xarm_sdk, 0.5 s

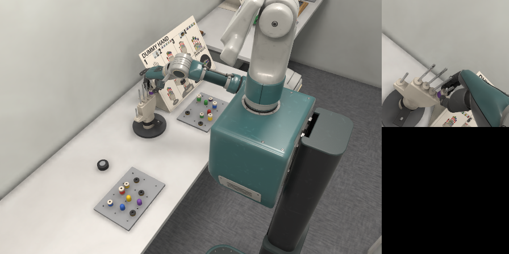R 581 -313 946, 19 -8 -98, 98 -1 20, 10, tips 16 43 123, 22 72 128, 4 65 128, -16 134 108, -36 120 90. Base. Camera -84 523 1809, 35 -60 -71, -86 -50 0
arm.set_servo_cartesian([581.3, -312.6, 945.6, 168.6, 4.3, 88.3])
arm.set_gripper_position(93)
arm.move_thumb(16.2, 43.2, 122.6)
arm.move_index(22.1, 71.9, 127.9)
arm.move_middle(4.2, 65.5, 128.2)
arm.move_ring(-15.7, 133.9, 108.1)
arm.move_little(-35.9, 119.7, 89.9)
base.move(0.0, 0.0, 0.0)

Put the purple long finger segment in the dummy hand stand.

arm.set_servo_cartesian([581.4, -312.6, 945.7, 168.6, 4.3, 88.3])
arm.set_gripper_position(177)
arm.move_thumb(21.3, 36.4, 122.6)
arm.move_index(22.1, 75.9, 127.9)
arm.move_middle(4.2, 68.5, 127.2)
arm.move_ring(-16.2, 134.1, 108.1)
arm.move_little(-35.1, 119.2, 90.3)
base.move(0.0, -0.1, 0.0)
